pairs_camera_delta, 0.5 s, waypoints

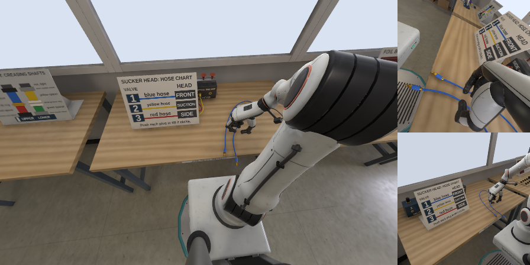R 221 0 744, 4 65 76, -97 -15 19, 7, tips 24 46 155, 25 87 157, 9 62 105, -14 57 94, -30 56 84. Base. Camera 1518, 0 -56 -83

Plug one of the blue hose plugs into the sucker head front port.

position x=-1 y=+1 z=-1 rotation rx=+0.1 ry=+0.1 rz=-0.1 grip=-1 thumb thumb_x=+1 thumb_y=+0 thumb_z=-1 index index_x=+0 index_y=+0 index_z=+0 middle middle_x=+0 middle_y=+1 middle_z=+0 little little_x=+0 little_y=+0 little_z=+0 | base forward=-44 left=+70 turn_left=+0.1
